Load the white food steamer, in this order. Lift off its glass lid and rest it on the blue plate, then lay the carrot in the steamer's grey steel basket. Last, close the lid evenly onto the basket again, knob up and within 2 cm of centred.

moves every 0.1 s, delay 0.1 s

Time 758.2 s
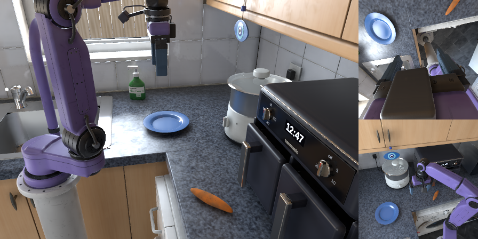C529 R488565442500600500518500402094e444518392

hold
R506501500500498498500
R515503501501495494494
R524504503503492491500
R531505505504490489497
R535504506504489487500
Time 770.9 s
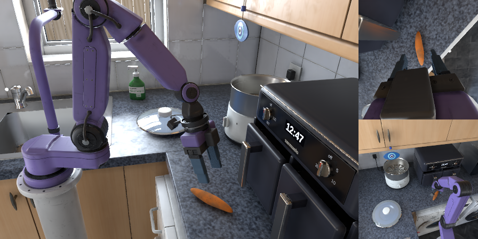C529 R523621393528594481444500417062e460519401

hold
hold
R502509499
R503520498
R503528498500501500500
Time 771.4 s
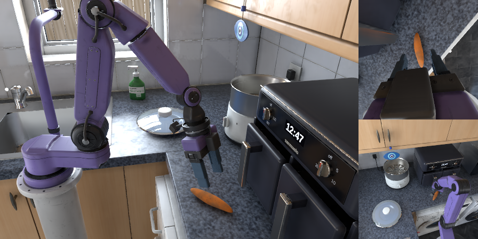C529 R523625392527594481443500418062e465520402

R503531498
R502529499
R501524499
R501517499
R500511500
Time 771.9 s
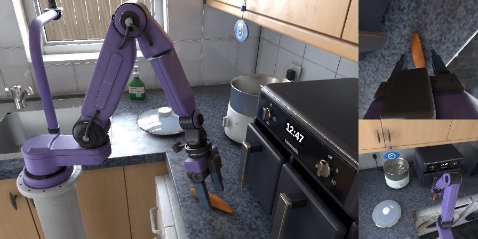C529 R525640391527594481442500418062e480526404

R500506500
hold
hold
R500500500500500500460
R500500500500500500460
R500500500500500500460
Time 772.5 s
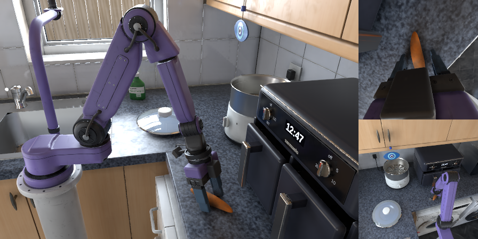C529 R525642391527594481442500418062e481527404

hold
R500500500500500500460
R500500499499500500490
R500495499499500500490
R500487499500500500490
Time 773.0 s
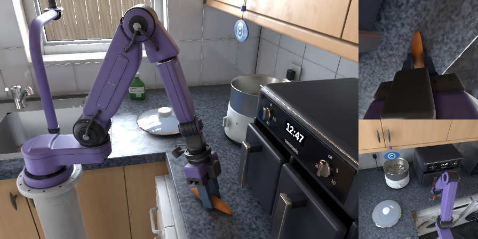C529 R524642391527594481442500418029e481527404

R500480500
R500478501
R500475500
R500476500
R500486501
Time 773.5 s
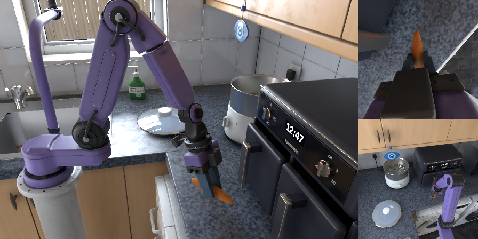C529 R524630391528594480442500418029e468521402

hold
hold
R492491507502499502500
R484481516503498505500
R482473527503494505500
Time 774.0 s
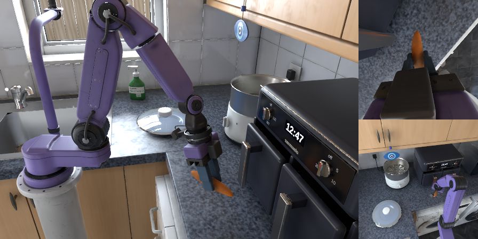C529 R522625394526595482443500418029e461519402

R484469535503490505500
R491471540502486502500
R500474541500482499500
R509477538498481497500
R515480535498482495500
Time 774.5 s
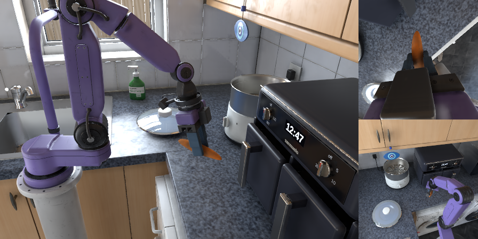C529 R517611412525596490462500408029e449518404

R518482533499483494500
R520483533499483493500
R524482532500483492500
R527480531500483491500
R529477530501484490500
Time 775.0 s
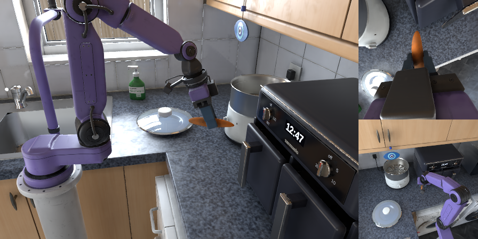C529 R530599432540592499498500400029e452518408

R531476530501484490500
R533475530502484490500
R535474531503484490500
R535473531503484490500
R535473532504485489500
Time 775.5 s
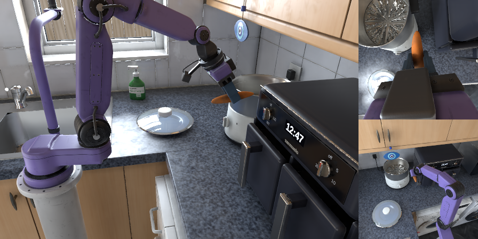C529 R548585449554583516529500404029e460519411

R535476532505485489500
R536479533505485490500
R537486535505485491500
R535496538506484492500
R528513538504484494500
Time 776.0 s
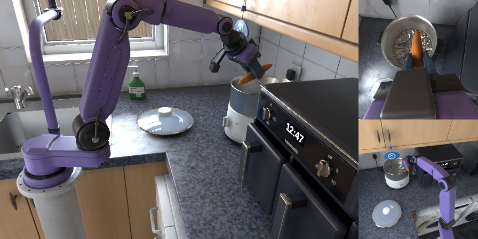C529 R568575468559570540555500417029e477526415

R521528536501484498500
R513537527497486504500
R505539517493488508500
R501534508489489510500
R499529501487491510500
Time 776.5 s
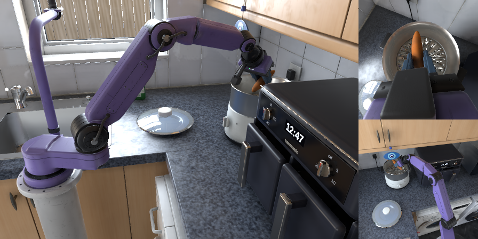C529 R576591483543575550576500435029e493540424

R499524498488493509500
R499521496488494509500
R498518495489494508500
R498516495491495506500
R499514496492497504500
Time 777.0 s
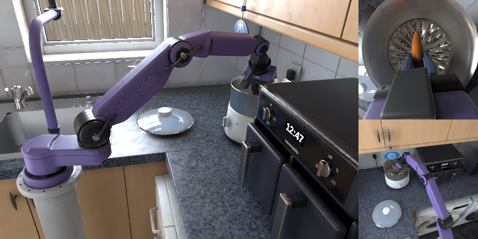C529 R575603481523590536584500446029e502552432

R499512497494498503500
R499510498496498502500
R500508498498499502523
hold
hold
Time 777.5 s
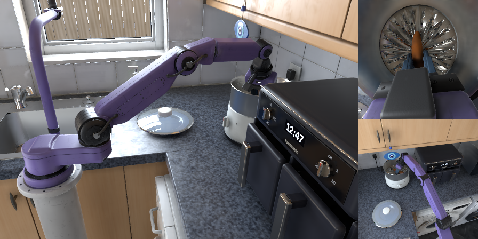C529 R575609480517594529586501449029e504556434

R500500500
hold
hold
hold
hold
R498491499502501498500
